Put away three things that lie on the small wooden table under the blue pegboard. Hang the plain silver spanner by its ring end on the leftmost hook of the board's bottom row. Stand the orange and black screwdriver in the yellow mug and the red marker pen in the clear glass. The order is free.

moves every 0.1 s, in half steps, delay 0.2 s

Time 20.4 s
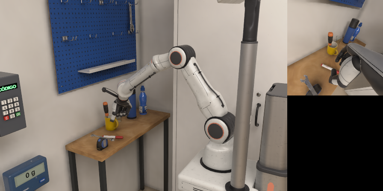C516 R447656650468595499514506599017t524539655i524594656m509562606r486557594l470556585e539546561

R447552539498500475500
R454556545501498480500
R467556543504498485500
R479552535504500493500
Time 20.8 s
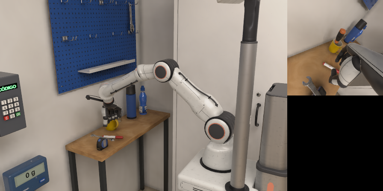C516 R437666655492600497517504599017t524539655i524594656m509562606r486557594l470556585e522565568

R492544519504500498500
R502532507
R503514500
hold
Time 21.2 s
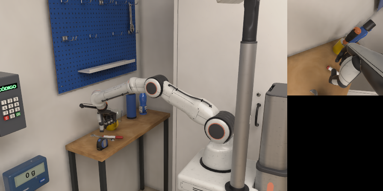C516 R432678662502600498516502599017t524539655i524594656m509562606r486557594l470556585e513583574

hold
hold
hold
hold
